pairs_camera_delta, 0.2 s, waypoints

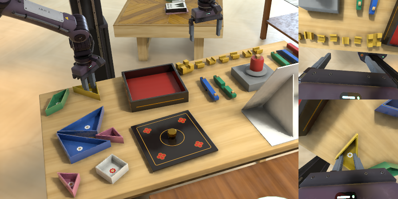R -237 -46 1351, 7 80 60, -48 55 -68, 31. L 237 -272 1432, 7 80 60, -95 23 -20, 110. Base. Camera 1557, -7 -80 -60

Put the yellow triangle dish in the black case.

R: position x=-1 y=-28 z=-21 rotation rx=+0.0 ry=+0.3 rz=+0.5 grip=+5 | L: rotation rx=+0.0 ry=+0.0 rz=-0.1
